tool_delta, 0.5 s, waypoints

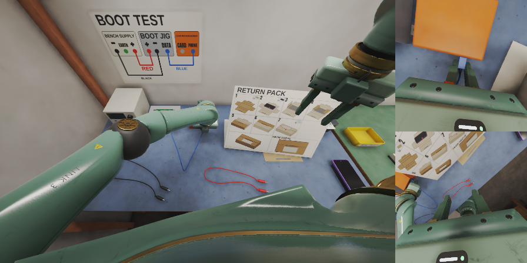R 292 248 226, 0 100 0, 82 1 -57, 50. L 34 563 416, 0 94 35, 100 0 0, 16. Base. Head -13 55. Camera 602, 0 82 57, 100 0 0

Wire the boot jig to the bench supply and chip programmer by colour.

R501499501500500500500 L506500502500501500484 B500500500
